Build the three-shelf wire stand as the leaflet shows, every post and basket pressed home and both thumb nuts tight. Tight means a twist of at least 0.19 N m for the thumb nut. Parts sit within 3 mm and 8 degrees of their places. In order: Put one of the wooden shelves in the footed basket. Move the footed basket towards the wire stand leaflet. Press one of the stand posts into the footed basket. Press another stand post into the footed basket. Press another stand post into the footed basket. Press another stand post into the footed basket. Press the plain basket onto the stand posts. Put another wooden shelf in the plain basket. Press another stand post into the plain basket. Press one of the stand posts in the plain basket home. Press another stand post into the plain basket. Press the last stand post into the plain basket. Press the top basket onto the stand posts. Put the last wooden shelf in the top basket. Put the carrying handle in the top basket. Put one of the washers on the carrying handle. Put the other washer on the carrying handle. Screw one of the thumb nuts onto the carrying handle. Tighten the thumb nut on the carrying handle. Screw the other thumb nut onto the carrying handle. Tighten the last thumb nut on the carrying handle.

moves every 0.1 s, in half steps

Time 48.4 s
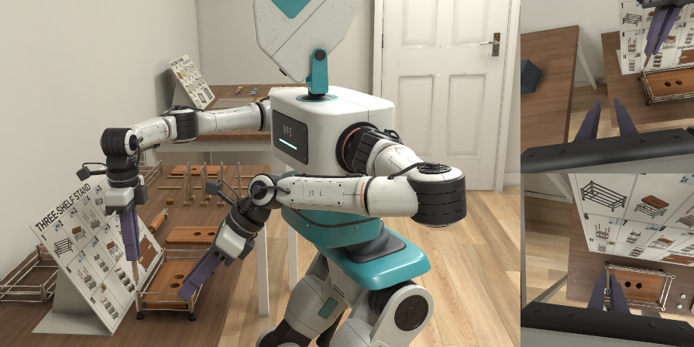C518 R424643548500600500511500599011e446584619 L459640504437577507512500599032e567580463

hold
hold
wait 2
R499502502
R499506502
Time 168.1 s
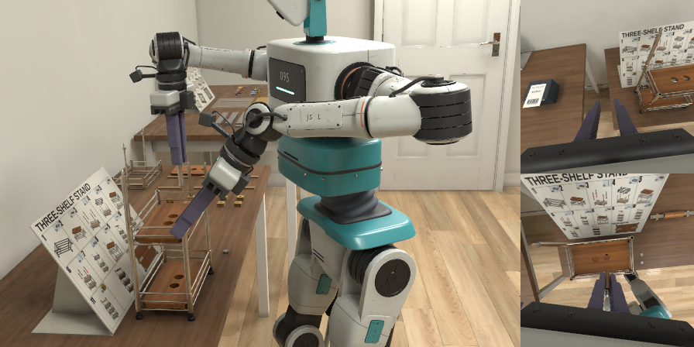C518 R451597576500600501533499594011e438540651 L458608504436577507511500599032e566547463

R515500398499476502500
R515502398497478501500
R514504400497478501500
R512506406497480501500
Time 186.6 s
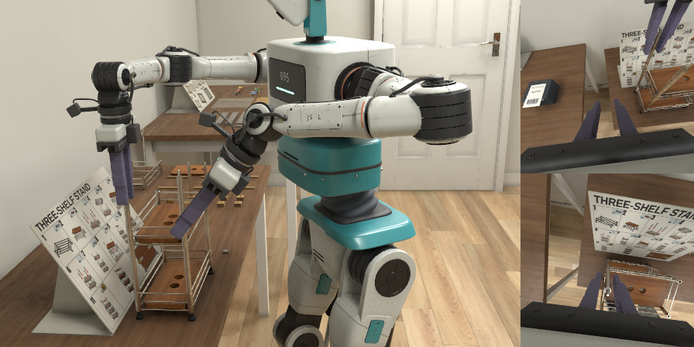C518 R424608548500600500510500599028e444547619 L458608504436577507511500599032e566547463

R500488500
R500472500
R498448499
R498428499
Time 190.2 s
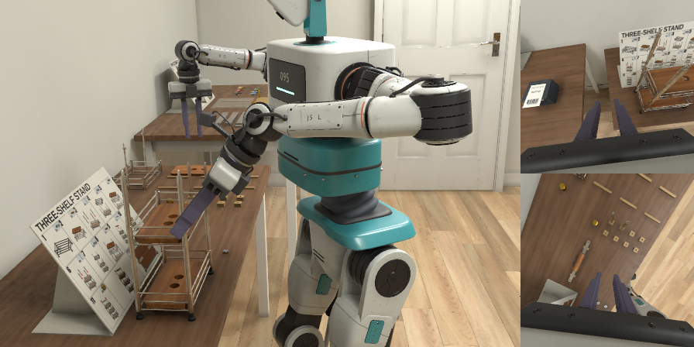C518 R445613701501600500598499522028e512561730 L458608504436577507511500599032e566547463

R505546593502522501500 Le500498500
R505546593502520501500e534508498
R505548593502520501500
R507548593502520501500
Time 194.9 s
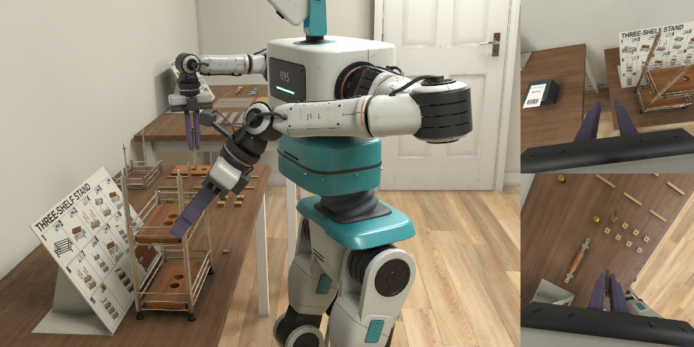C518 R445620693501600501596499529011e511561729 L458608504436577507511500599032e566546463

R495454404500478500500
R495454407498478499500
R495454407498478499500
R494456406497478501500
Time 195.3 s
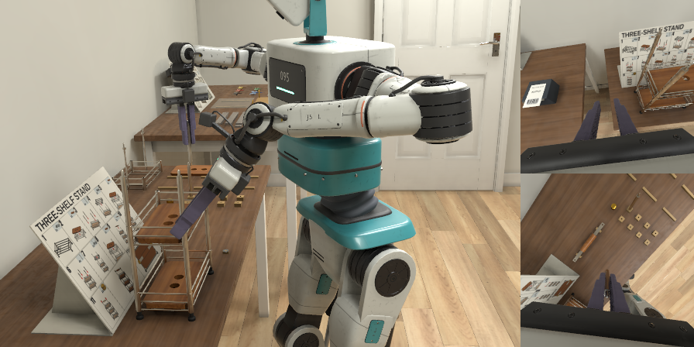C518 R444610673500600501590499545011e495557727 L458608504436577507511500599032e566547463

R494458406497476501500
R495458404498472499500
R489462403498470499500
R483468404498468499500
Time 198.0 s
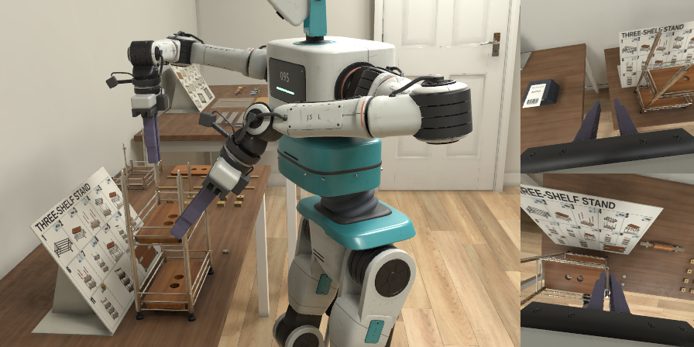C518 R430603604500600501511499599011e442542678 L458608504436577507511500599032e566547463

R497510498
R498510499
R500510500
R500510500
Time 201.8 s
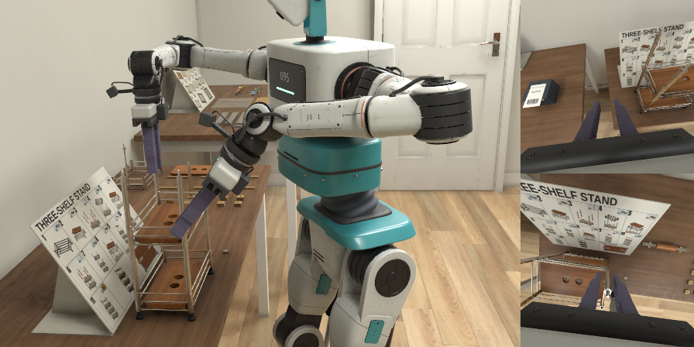C518 R430609604500600500511500599028e442544677 L458608504436577507511500599032e566547463

R500488500
R500474500
R497450501e504472498
R499430502
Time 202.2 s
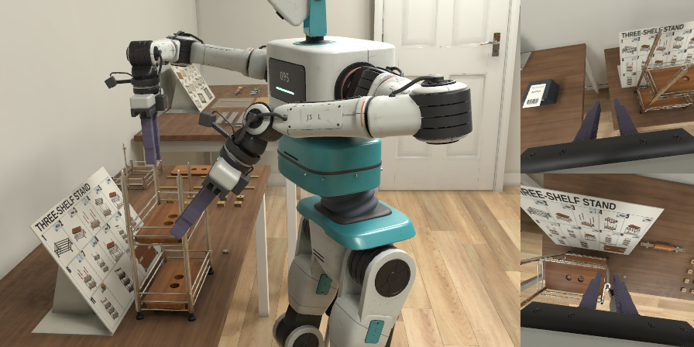C518 R430601604499600500511500599028e442541677 L458608504436577507511500599032e566547463

R502418501
R502418504500502500500
R500434522501512498500
R498454544501524498500
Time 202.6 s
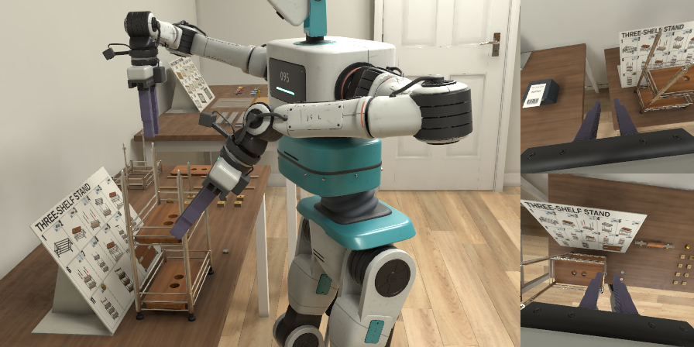C518 R430585607500600501517499599028e444535678 L458608504436577507511500599032e566547463

R496480562500532500500
R495500571500534500500
R497508572500534500500
R498510570503534499500e532508558
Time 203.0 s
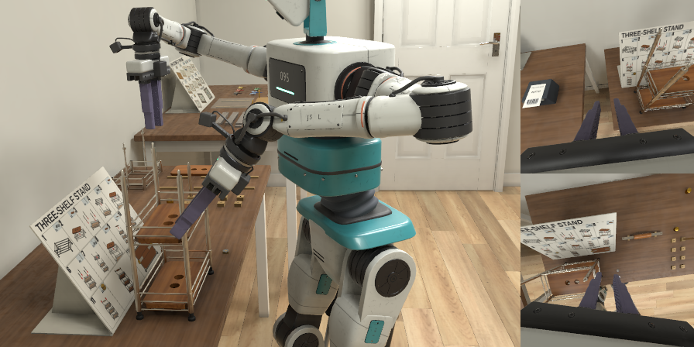C518 R429585622500600500541500591028e449536690 L458608504436577507511500599032e566547463

R498508570503536499500
R497508572500536500500
R496512573500534500500
R498516577501534498500
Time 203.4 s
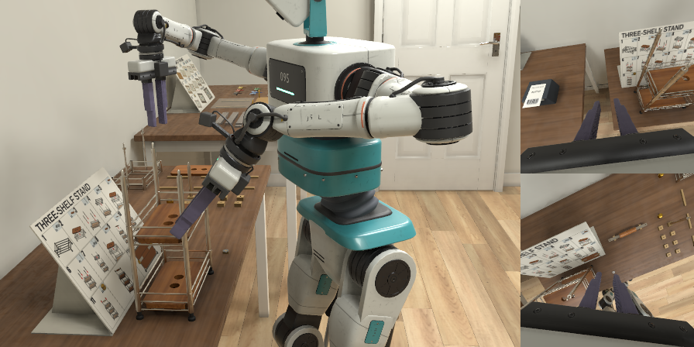C518 R429587638500600500564500577028e457540702 L458608504436577507511500599032e566547463

R498520584503534499500
R500524590502534501500
R500530593500534500500
R503532592501532498500
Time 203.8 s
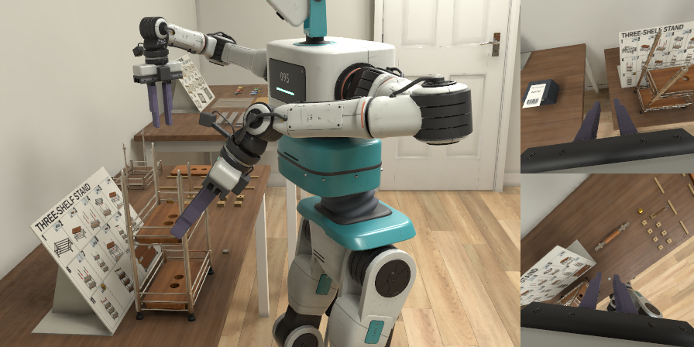C518 R429593657500600500581500558028e469547714 L458608504436577507511500599032e566547463

R500536593503530499500
R500538593502528501500
R501540591500526500500
R501540591500524500500
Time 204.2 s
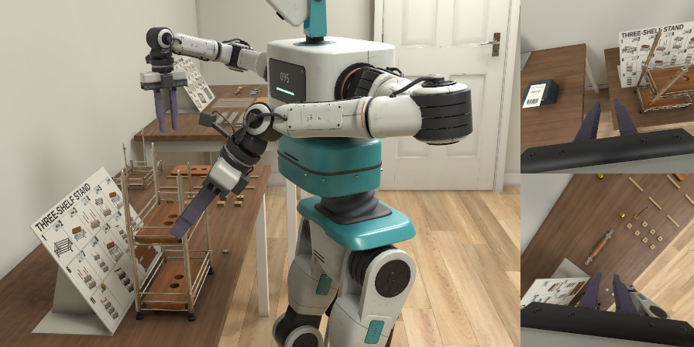C518 R429601677501600500592499540028e483553723 L458608504436577507511500599032e566547463

R503542592502522501500
R506544591502520501500e559526519
R507546593503520499500
R506546591500520500500
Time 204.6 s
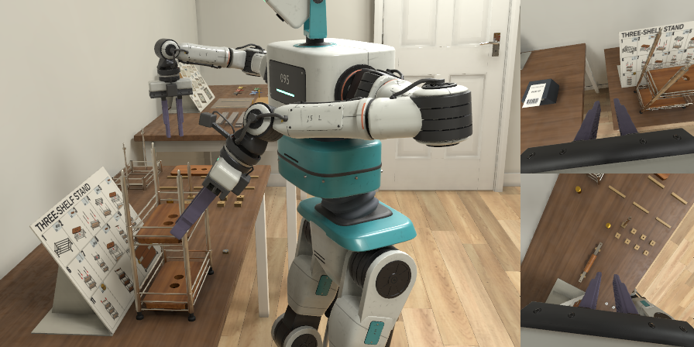C518 R431611697501600500597499525028e495558727 L458608504436577507511500599032e566548463

R504546590500520500500e545516507
R504548590502520501500
R502548589502520501500
R506548591503520499500
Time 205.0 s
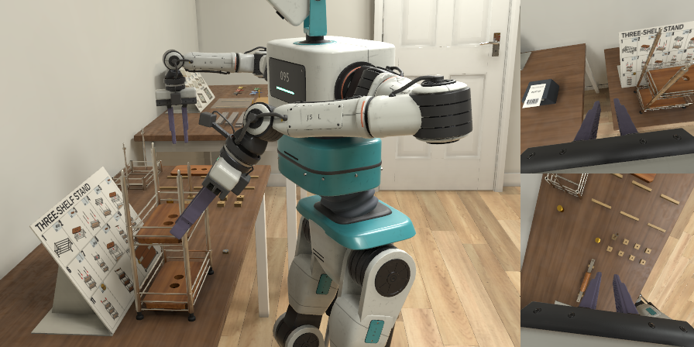C518 R432622717501600500600499510028e504561729 L458608504436577507511500599032e566547463

R507544590502520501500
R507544590502520501500e518510502
R506544587502518501500
R504548579502518501500
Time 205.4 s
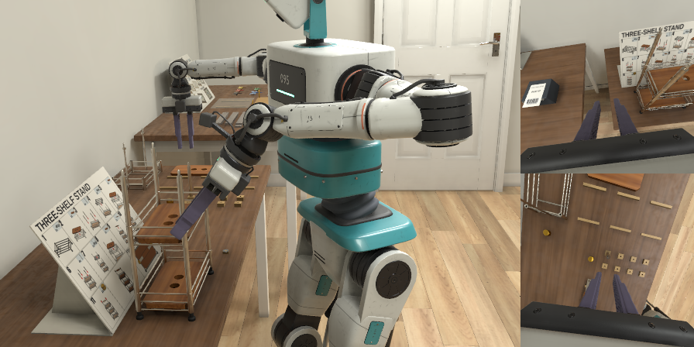C518 R433632736501600500600499496028e507562729 L458608504436577507511500599032e567548463

R502554560502514501500
R500560540502508501500
R499560521502504501500
R500558507e489506498
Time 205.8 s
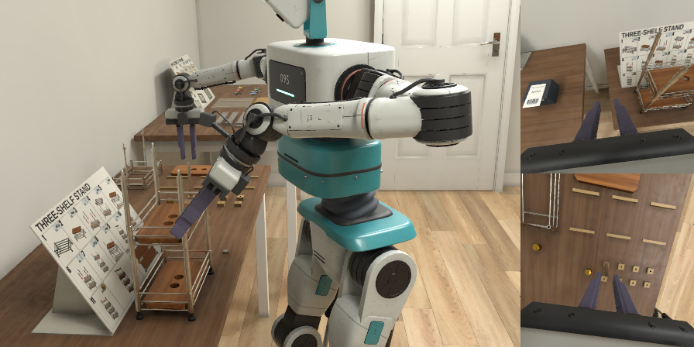C518 R433645744501600500599499490028e505561729 L458608504436577507511500599032e566548463

R501554498
R499552497
R501550498500500500500
R500548500
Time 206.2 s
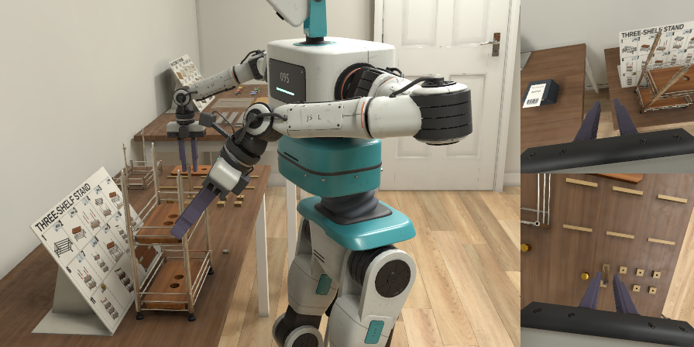C518 R433656743501600500599499490028e502562728 L458608504436577507511500599032e566547463

R500544500
R500540500
R498532499
R499520502e483490496
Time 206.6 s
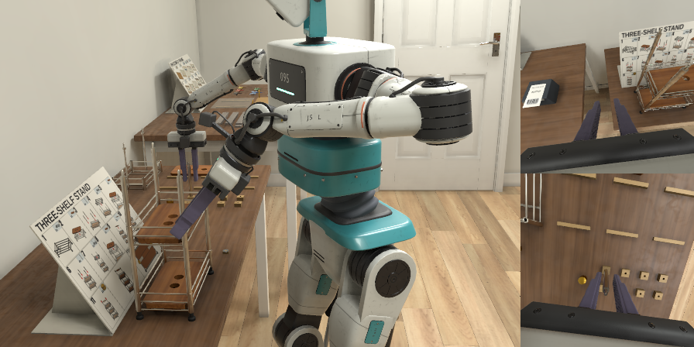C518 R433664743501600501599499490028e497561728 L458608504436577507511500599032e566547463

R499508502
hold
R500502500
R500500500500500500472
R500500500
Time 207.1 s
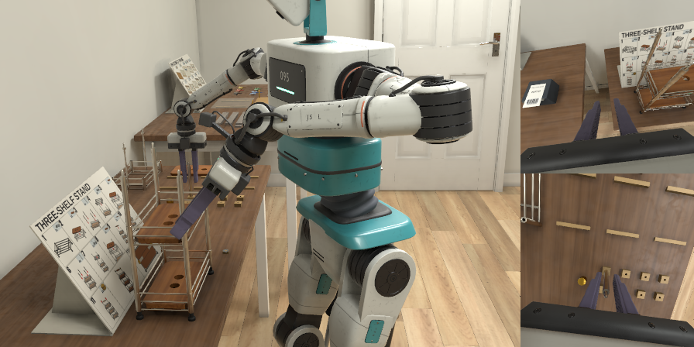C518 R433665744501600501599499490028e496560727 L458608504436577507511500599032e566547463

hold
hold
hold
hold
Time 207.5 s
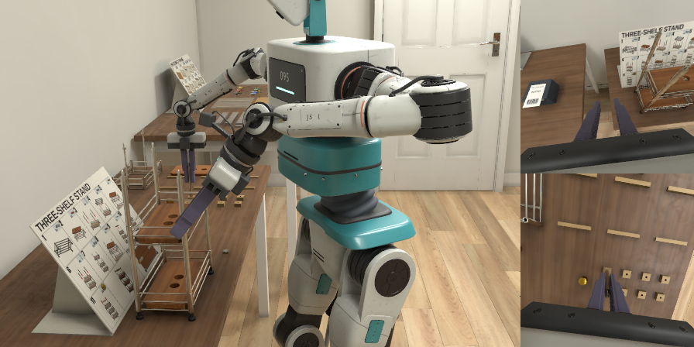C518 R433665744500600501599500490011e496560727 L458608504436577507511500599032e566547463

R503496499
R501490498
R501482498e503492502
R501474498
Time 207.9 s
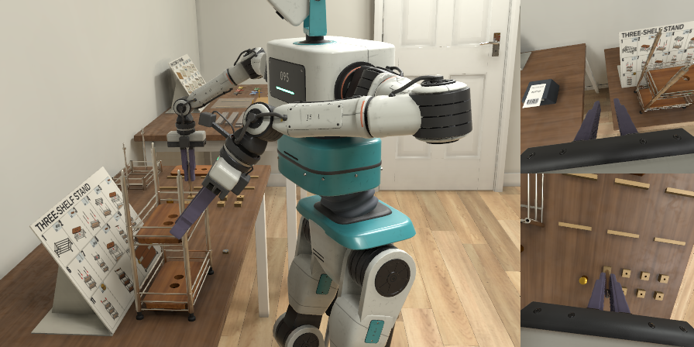C518 R433663744500600501599500490011e497559728 L458608504436577507511500599032e566547463

R503458499
R501442498
R499432490500498500500
R500428478500496500500
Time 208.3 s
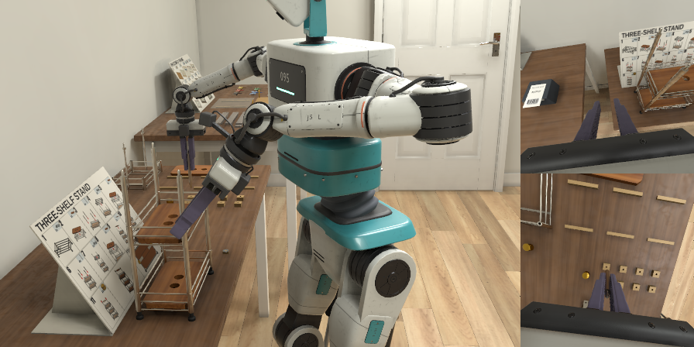C518 R433651743501600501600500490011e502558729 L458608504436577507511500599032e566547463

R502432456500490500500
R506442435498484499500
R508450420498480499500e518502502
R508454413498480499500
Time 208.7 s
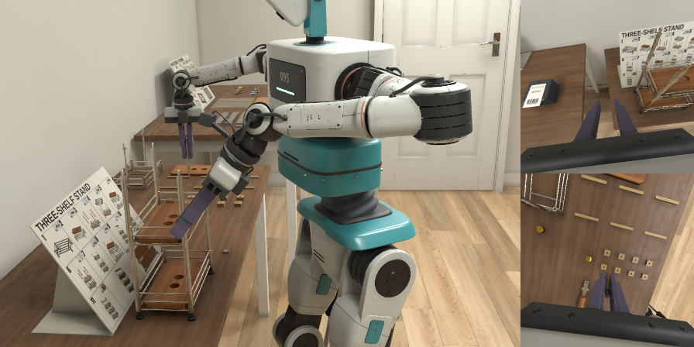C518 R434638730500600501600500501011e508558730 L458608504436577507511500599032e566547463

R510456409498480499500
R514458407498480499500
R512460406498478499500e494504498
R510458407498478499500
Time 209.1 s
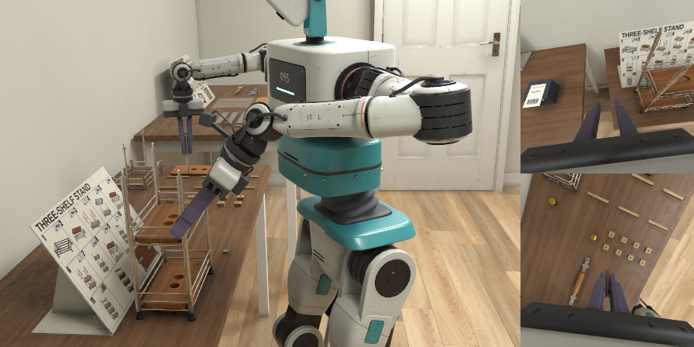C518 R437628710500600501599500516011e509558730 L458608504436577507511500599032e566547463

R507456407498478499500
R509456408499480497500
R508456410498480499500e460500496
R509458411498478499500
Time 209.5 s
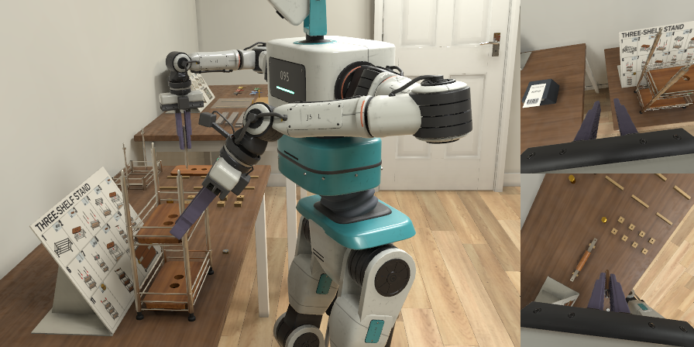C518 R438618690500600501595499531011e502557729 L458608504436577507511500599032e566547463

R511458412498478499500
R508456410498480499500
R509458408498478499500
R509458408500478500500
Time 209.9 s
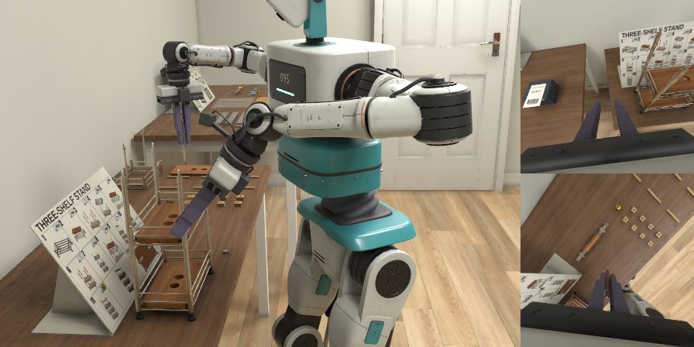C518 R441609671500600501588499547011e489555726 L458608504436577507511500599032e566547463

R511460408500476500500
R514464407498474499500
R519470408498470499500e427470458
R520476409498468499500 Le500496500
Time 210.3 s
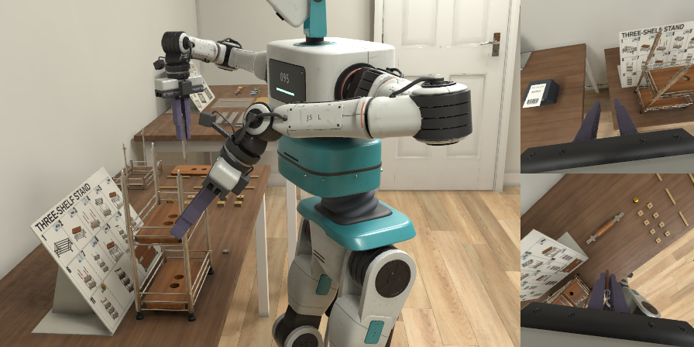C518 R444601651500600502577499563011e472550717 L458608504436577507511500599032e566546463

R523482412498466499500e435470449
R525486416498466499500
R527488420498466499500
R530496424498466499500
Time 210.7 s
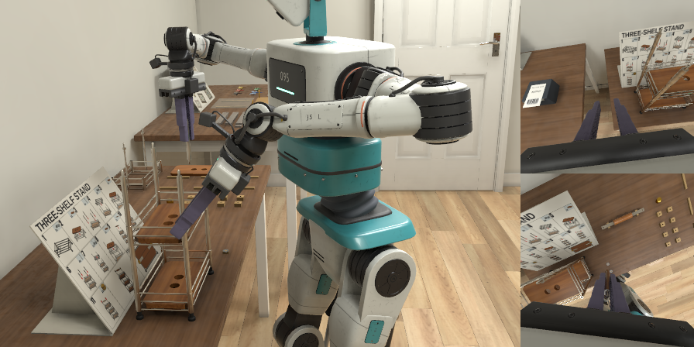C518 R449598633500600501559499581011e458545705 L458608504436577507511500599032e566547463

R527496427498464499500e454476438
R529496428498464499500
R530498431499466502500
R531502432499466502500
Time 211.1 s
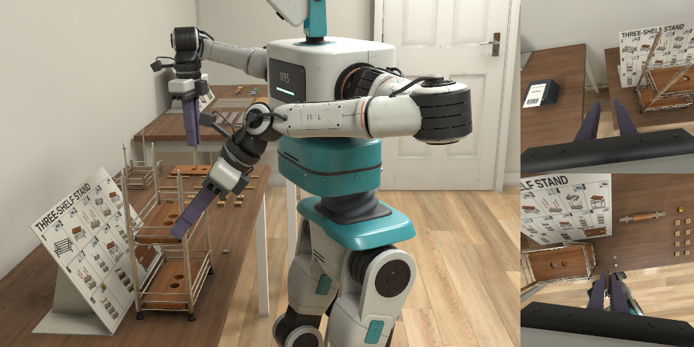C518 R455597617500600501535499594011e448540690 L458608504436577507511500599032e566547463

R530504431498466499500
R528506430498468499500
R519518444498476499500e479494439
R512528463498486499500
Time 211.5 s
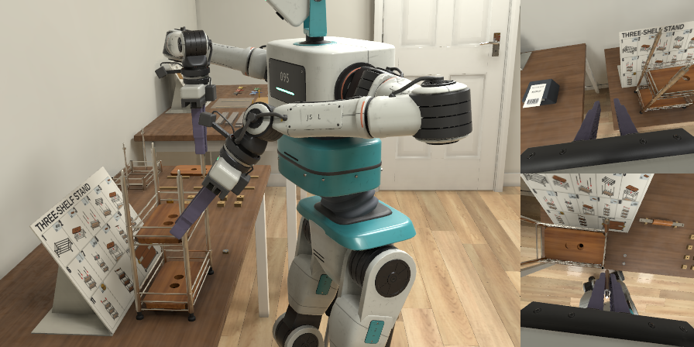C518 R461599603500600501513499599011e442538674 L458608504436577507511500599032e566547463

R505524482
R502514494
R498506499
hold
